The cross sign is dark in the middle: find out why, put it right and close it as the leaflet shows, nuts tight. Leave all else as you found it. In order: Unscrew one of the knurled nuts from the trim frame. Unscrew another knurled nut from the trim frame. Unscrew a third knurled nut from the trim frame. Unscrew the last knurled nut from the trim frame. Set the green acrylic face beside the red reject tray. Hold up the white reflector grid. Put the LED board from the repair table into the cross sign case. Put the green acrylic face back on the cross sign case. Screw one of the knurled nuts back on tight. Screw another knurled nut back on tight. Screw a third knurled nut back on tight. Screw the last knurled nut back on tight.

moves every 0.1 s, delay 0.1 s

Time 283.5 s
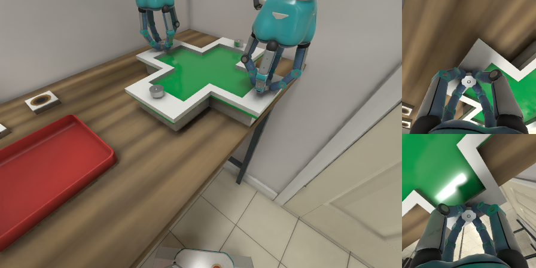C550 R528542317500600500573500431019t500484622i516500622m500516622r483500623e593484285 L475543362500600499588500548018t500516622i516500622m500484622r484500622e432472306 E505549

R499498499500555501500 L500497500501555500500
R499498499500555501500 L500497500501555500500
R499498499500555500500 L500497500500555500500
R499498500499555500500 L500497500500555500500
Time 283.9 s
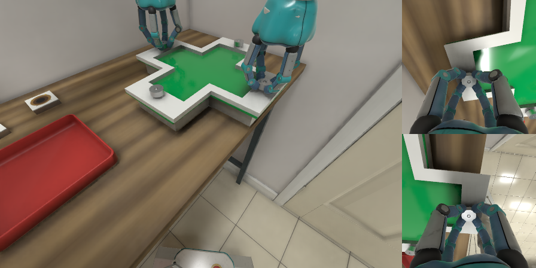C550 R528542317500600500500500400019t500484622i516500622m500516622r484500622e592488284 L475543363500600500595500469018t500516622i516500622m500484622r484500622e432472306 E505549

R499498500499554500500 L500497500500555500500
R500498500500555500500 L500497500500555499500
R500498500500555500500 L500497500500554499500
R500498500500555500500 L500497500501555500500
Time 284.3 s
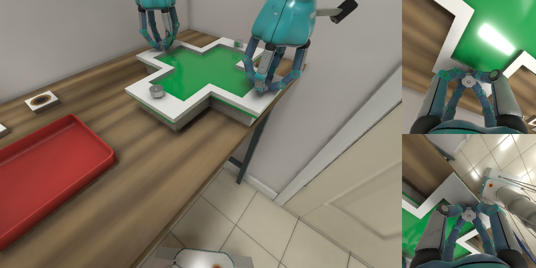C550 R528542317500600500427500431019t500484622i516500622m500516622r484500622e592493283 L475543363500600499543499410018t500516622i516500622m500484622r484500622e432472306 E505549

R500498500500555500500 L500497500501555500500
R500498500500552500500 L500497500500551500500
R500498500500533500500 L500497500500533500500
hold
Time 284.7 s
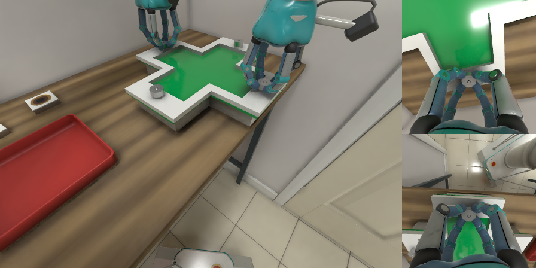C550 R528542317500600500400500500019t500484622i516500622m500516622r484500622e590497281 L475543363500600500470500405018t500516622i516500622m500484622r484500622e432473306 E505549

hold
R500498500500500500500
hold
Rt500509495i487501493m501489494r514501493 Lt500491496i488501495m500513494r512501494
Rt500503498i495500498m500496498r505500498 L500497499t500497498i496500498m500505498r504500498
R500498499500495500500t500499500i501500500m500501500r499500500 L500497499500495500500t500501500i501500500m500499500r499500500
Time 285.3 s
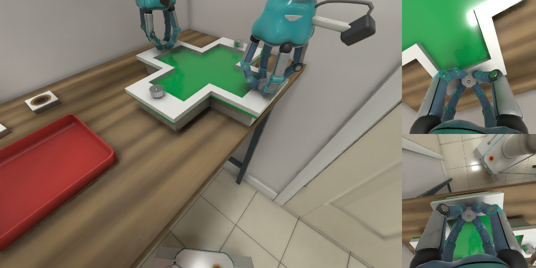C550 R528542317500600500400500505019t500484622i516500622m500516622r484500622e590497281 L475543363500600500466500406019t500517622i517500622m500484622r484500622e432473306 E505549

R500498499500476500500t500498500i502500500m500502500r498500500 L500498499500477500500t500502500i502500500m500498500r498500500
R500498500501456500500t500497500i503500500m500503500r497500500 L500498499500457500500t500503500i503500500m500497500r497500500
R500499500501447500500t500496500i504500500m500504500r496500500 L500498499500447500500t500504500i504500500m500496500r496500500
R500499499501445500500t500495500i505500500m500506500r495500500 L500499499500445500500t500505500i505500500m500494500r494500500
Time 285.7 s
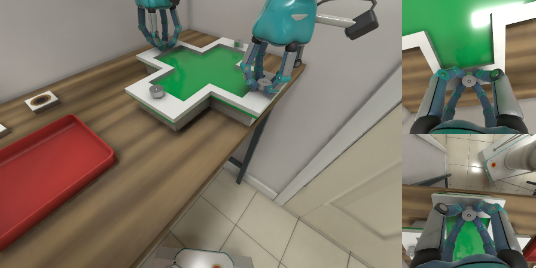C550 R527542317500600500407500462026t500480623i520500623m500519622r481500623e591493282 L475542363500600500508500400025t500520623i520500622m500481623r481500622e432472306 E505549

R500498499500445500500i505500500m500504501 L500499499500445500500
R500498498500445500500m500503501r497500500 L500499499500445500500
R500499499501445500500 L499498499500445500500i501500501r498500501
R500499499501445500500 L500498499500446500500
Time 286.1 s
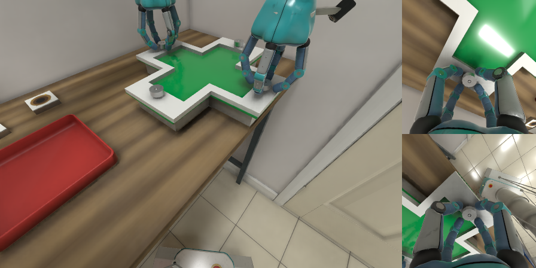C550 R528542317500600500464500407035t500476623i524500623m500524623r476500623e592488284 L475542363500600500578500437035t500524623i524500623m500476623r476500622e432472306 E505549

R500498499500445500500 L500498499500446500500
R500498499500446500500 L500499499500445500500
R500498500501446500500 L500499499500445500500
R500499499501445500500 L500499499500445500500
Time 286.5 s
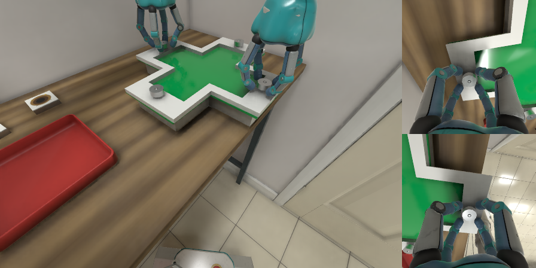C550 R528542317500600500543500409035t500476623i525500623m500524623r476500623e593484285 L475542363500600500599500513035t500524623i524500623m500476623r475500623e432472306 E505549

R500498499501445500500 L500498499500445500500
R500498499500445500500 L500498499500445500500
R500498499500445500500m500501500 L500498499500445500500
R499499500501445500500 L500499499500445500500
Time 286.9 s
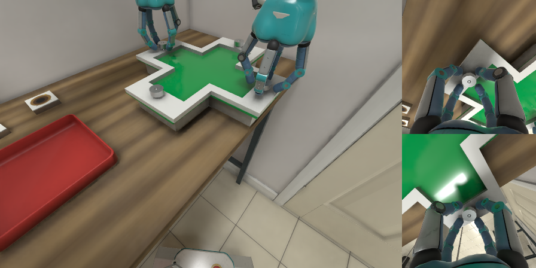C550 R528542317500600500595500469035t500476623i525500623m500524623r476500623e593480286 L475542363500600500559500581035t500524623i524500623m500476623r475500623e432472306 E505549

R499499499501445500500 L500499499500445500500
R500498499500445500500 L500498499500445500500
R500498499500446500500 L499498499500446500500
R500498499501446500500 L499499499500446500500
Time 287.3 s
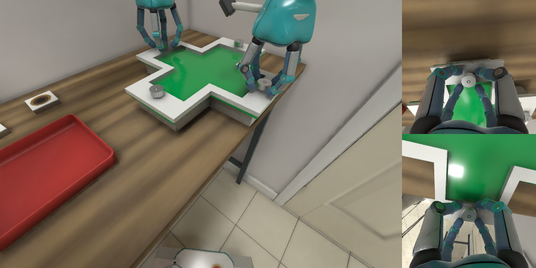C550 R528542317500600500588500548036t500476623i525500623m500525623r476500623e593477287 L475542363500600500481500598035t500524623i524500623m500476623r475500623e432471306 E505549

R500498499501445500500 L500499499500445500500
R500499499500445500500 L500498499500445500500
R500499500500445499500 L501498498499445500500
R500499500501449500500 L500498499499449500500
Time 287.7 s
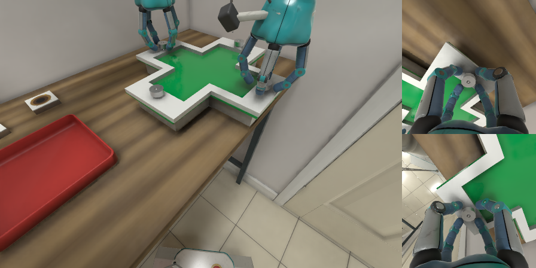C550 R528542317500600500526500596036t500476623i525500623m500525623r476500623e592475287 L475542363500600500416500554035t500524623i524500623m500476623r475500623e432471306 E505549

R500498499501468500500 L500498499500468500500
R500498499500488500500 L500498499500488500500
hold
hold
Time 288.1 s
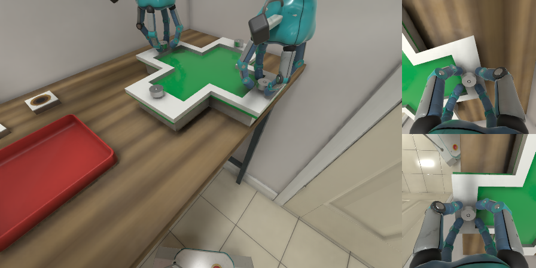C550 R528542317500600500487500599036t500476623i525500623m500525623r476500623e592474288 L475542363500600500402500518035t500524623i524500623m500476623r475500623e432471306 E505549

R500499499500501500500t500503500i497500500m500496500r504500500 Lt500497501i495500500m500503501r505500500
Rt500504500i491500500m500495500 L500499499501501500500t500496501i494500500m500504501
R500499499500501500500t500504500i496500500r504500500 Lt500496500i494500500m500505500r506500500
Rt500504500i495500500m500495500r505500500 L499499499500501500500t500494500i494500500m500506500r506500500
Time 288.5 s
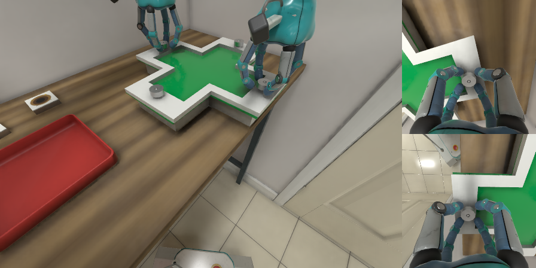C550 R528542317500600500488500599030t500479623i521500623m500522623r478500623e592474288 L475542363500600500402500519030t500521623i520500624m500478624r479500623e432471306 E505549

R500499499500501500500t500504500i496500500m500495500 Lt500497499i497500499m500504499r503500499
R500499499500505500500i498500500m500498500 L500498499500505500500t500494498i491500496m500510496r509500496
R500498499500523500500t500503498i495500497m500495497r506500497 L500498499500523500500t500491495i485500492m500515492r515500492
R500498499500543500500t500505497i493500496m500492496r509500496e501508498 L500498499500543500500t500490495i483500491m500516492r516500492
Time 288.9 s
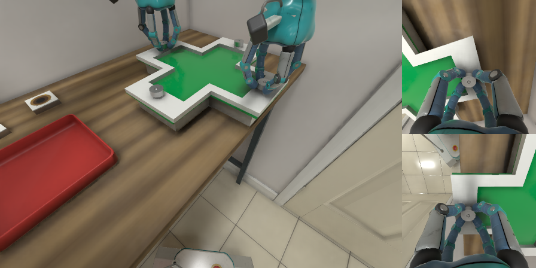C550 R528542317500600500496500600023t500482623i517500623m500518623r481500623e592474287 L475543363500600500403500526021t500517623i517500623m500483623r483500623e432471306 E505549

R500498499500552500500t500505497i492500496m500492496r509500496 L500498499501552500500t500493496i487500493m500512494r512500494
R499498499500554500500t500506497i491500496m500492496r510500495 L500497499501554500500
R499498499500554500500t500507497i489500495m500490495r511500494 L500497499500555500500
R499498499500554500500i490500495 L500497499500554500500t500493497i488500494
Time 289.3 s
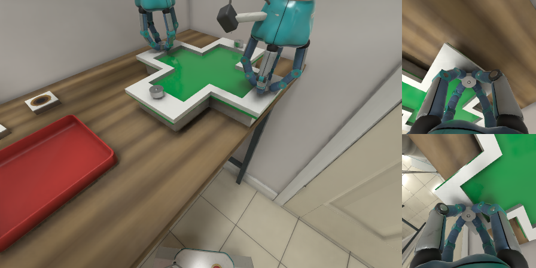C550 R528542317500600500566500575020t500483622i516500622m500516622r483500622e593478287 L475543363500600500448500586019t500516622i516500622m500483622r483500622e432471306 E505549

R499498499500554500500t500508496i488500494m500488494r513500493 L500497499500554500500
R499498499500555500500i489500495m500489495r512500494 L500497499501554500500
R499497499500555501500t500509496i488500494m500487494r514500493 L500497499501554500500
R499497499500554501500t500510495i486500493m500485492r516500492 L499497499500554500500
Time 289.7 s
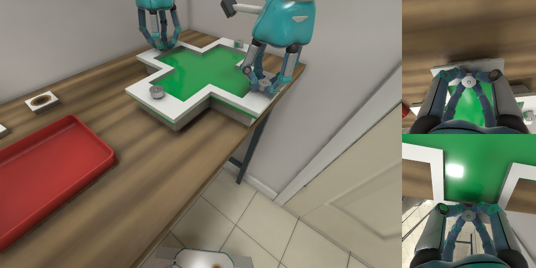C550 R528542317500600500600500505020t500483622i516500622m500516622r483500622e593481286 L475543363500600500525500597019t500516622i516500622m500483622r483500622e432472306 E505549

R499498499500554500500i485500492m500484492r517500491 L500497499500555500500
R499498499500554500500 L500497499500555500500
R499497499500554500500 L499497499500554500500
R499497499500554500500 L499497499500554500500
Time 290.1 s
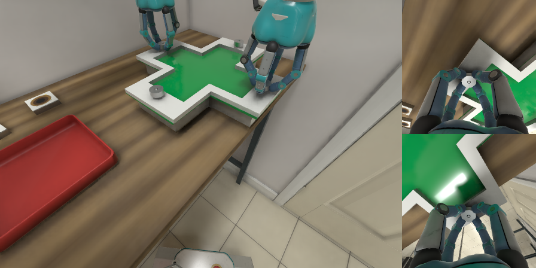C550 R528542317500600500573500432019t500484622i516500622m500516622r483500622e593484285 L475543363500600500587500549019t500516622i516500622m500483622r483500622e432472306 E505549

R499498499500555500500 L499497499500554499500
R499497499500554500500 L499497499500554499500
R499497500500554500500 L499497499501555500500
R499498500500554500500 L499497499501555500500
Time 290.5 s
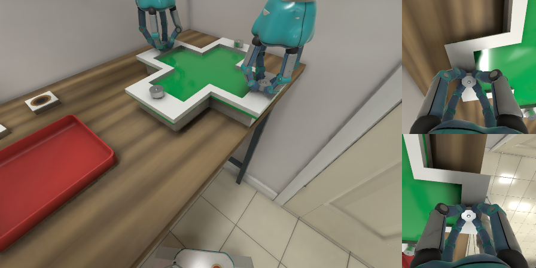C550 R528542317500600500502500400019t500483622i516500622m500516622r483500622e592487284 L475543362500600500596500471019t500516622i516500622m500483622r483500622e431473306 E505549

R499498500500555500500 L499497499500554500500
R500498500500555500500 L499497500500554500500t500491496i485500493m500513494r513500494
R500498500500554500500e497514496 L499497500500554500500t500490495i484500491m500515492r515500492
R500498500500554500500 L499497499500554500500t500489494i482500490m500517491r517500491
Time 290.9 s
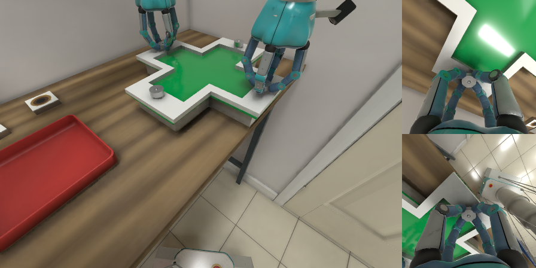C550 R528542317500600500429500430019t500483622i516500622m500516622r483500622e592492283 L475543363500600500545500411019t500516622i516500623m500484622r484500622e432473306 E505549

R500498500500554500500t500508496i488500494m500487494r513500494 L499497499501554500500
R500498500500551500500t500510495i486500493m500486492r515500492 L499497500501551500500
R500498499500532500500i485500492m500485492r516500492 L500497500500532500500
R500498500500512500500t500508496i487500494m500487494r513500494 L500497500500512500500
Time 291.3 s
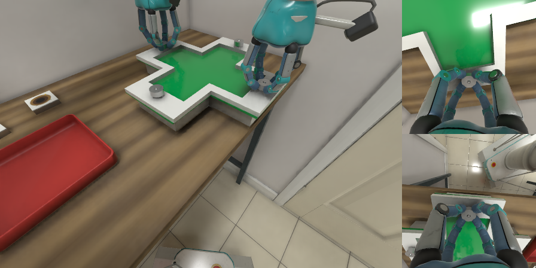C550 R528542317499600500400499496019t500483622i516500622m500516622r483500622e591497281 L475543363500600500473500404019t500516622i516500622m500484622r484500622e431473306 E505549

Rt500506497i490500495m500490495r510500495
Rt500507497i489500495r511500495
Rt500506497i491500496m500491496r509500496 Lt500492496i486500493m500512494r513500494
Rt500502499i497500499m500497499r503500499 L499497499500499500500t500497499i495500498m500504498r504500498
R500498500500495499500t500499500i501500500m500501500r499500500 L499497499500495500500t500501500i501500500m500499500r499500500
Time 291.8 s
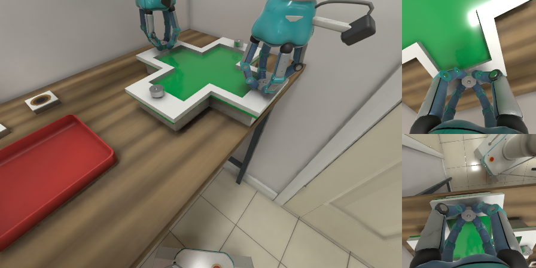C550 R527542317499600500400499501020t500483622i516500622m500516622r483500622e590497281 L475543363500600500469500405020t500516622i517500623m500483622r484500622e431473306 E505549

R500498500501477499500t500498500i502500500m500502500r498500500 L500497500500477500500t500502500i502500500m500498500r498500500
R500498499501458500500t500497500i503500500m500503500r497500500 L500498500500458500500t500503500i503500500m500497500r497500500
R500499499500449500500t500497500i503500500m500504500r496500500 L500498499500449500500t500504500i503500500m500496500r496500500
R500499499500448500500t500497500m500503500 L500499498500448500500t500505500i505500499m500495500r495500500
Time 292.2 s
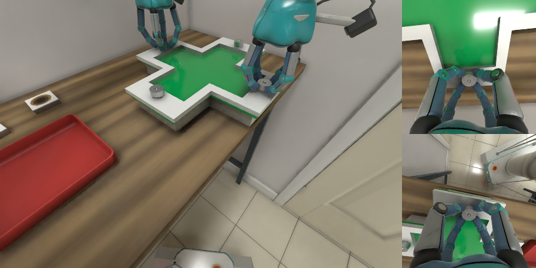C550 R528542317500600500413500452027t500479622i520500622m500519622r480500622e591493283 L475542363500600500520500402027t500520623i520500623m500480623r480500623e431473306 E505549

R500498500500448500500i503500500m500503500r497500500 L500499499500448500500i504500500r495500500
R500498499500447500500t500498500i503500500m500503500r497500500 L500499499500448500500
R500499499500447500500t500498501m500503501 L501498499500447500500
R500499499501447500500i502500501r498500501 L501498499500447500500m500499500
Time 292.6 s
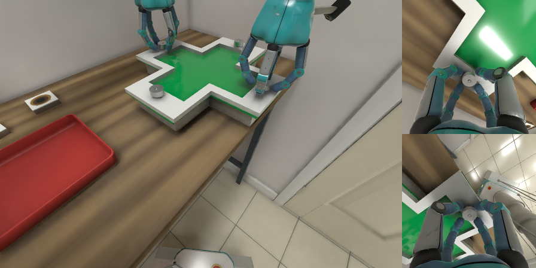C550 R528542317500600500472500404033t500477622i523500622m500523623r477500622e592488284 L475543363500600500583500444034t500524623i524500623m500476623r476500623e431472306 E505549

R500498499501448500500 L500498499500448500500
R500498499500448500500m500501500 L500498498500447500500
R500498499500448500500 L500498499500447500500
R500499499500447500500 L500499499500448500500
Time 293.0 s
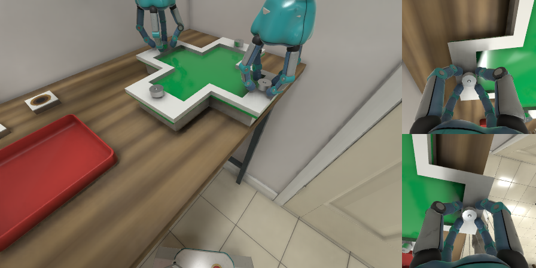C550 R528542317500600500547500412035t500476623i524500623m500524623r475500623e593484285 L475542363500600500598500519035t500524623i524500623m500476623r476500623e432472306 E505549

R500498499501447500500 L500499499500448500500
R500498499501448500500 L499499499500447500500
R499498499500448500500 L499498499500447500500
R499498499500447500500 L500498499500448500500
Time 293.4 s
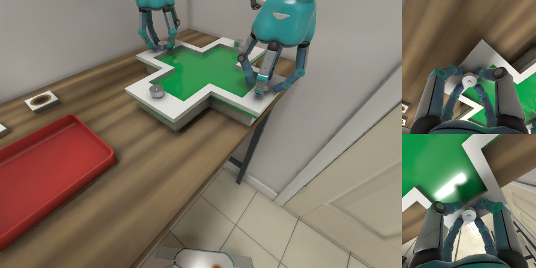C550 R528542317500600500595500470036t500476623i524500623m500524623r475500623e593481286 L474543363500600500557500582035t500524623i524500623m500476623r476500623e432472306 E505549

R500499499500447500500 L500498499500448500500
R500499499500447500500 L500499499500447500500
R500498500501448500500 L500498499500447500500e501496500
R500498500501448500500 L500498499500448500500
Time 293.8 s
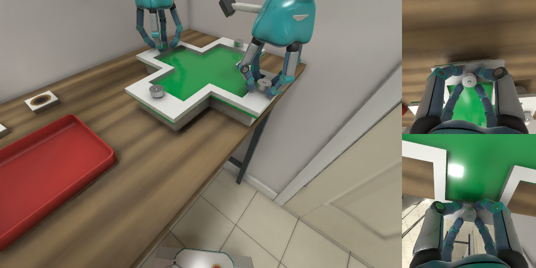C550 R528542317500600500589500546036t500476623i524500623m500524623r475500623e593478287 L475543363500600500483500599035t500524623i524500623m500476623r476500623e432471306 E505549

R500498499500447500500 L500498499500448500500
R500499499500447500500 L500499499500447500500
R500499499500448500500 L500499499500447500500
R500499499501451500500 L500498499500451500500
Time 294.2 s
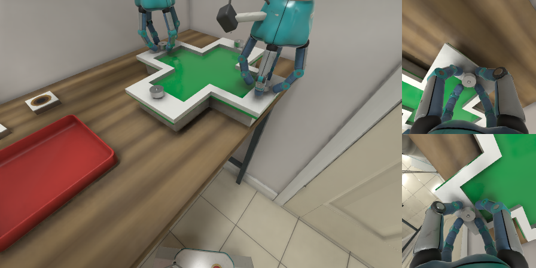C550 R528542317500600500531500595036t500476623i524500623m500524623r475500623e592475287 L475543363500600500419500558035t500524623i524500623m500476623r476500623e432471306 E505549

R500498499501469500500 L500498499500469500500
R500498499500489500500
hold
R500499499500500500500 L500498499500500500500
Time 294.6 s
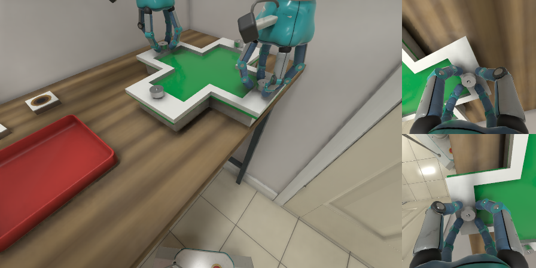C550 R528542317500600500504500600036t500476623i524500623m500524623r475500623e592475287 L475543363500600500406500534035t500524623i524500623m500476623r476500623e432470306 E505549

hold
Rt500504500i495500500m500496500r504500500 Lt500497500i496500500m500503500r503500500
Rt500505500i494500500m500495500r505500500 Lt500496500i495500500r509500500
R500498500500501500500t500505500i494500500r505500500 L500499499500501500500i495500500m500504501r504500501
Rt500505500i494500500m500495500r506500500 Lt500496500i495500500m500504500r504500500
R499499499500501500500t500503500i498500500m500497500r503500500 L500499499500501500500t500496500i496500500m500504500r504500500
